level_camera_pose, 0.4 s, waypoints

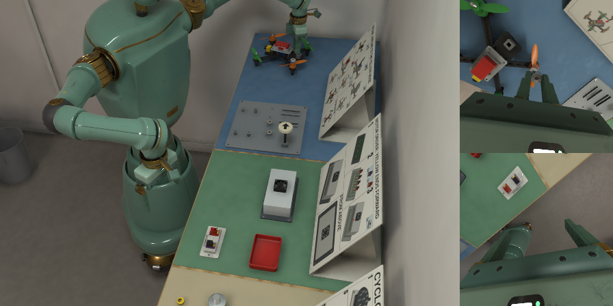R -224 939 857, 0 100 0, -60 0 -80, 110. L 227 1026 1711, 0 100 0, 16 0 -99, 21. Base. Camera 2006, -3 68 73, 100 4 0
R444735464500600500440500420110 L557756678500600500516500401021 B500500500

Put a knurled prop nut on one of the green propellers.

L567755699500600500557500418015
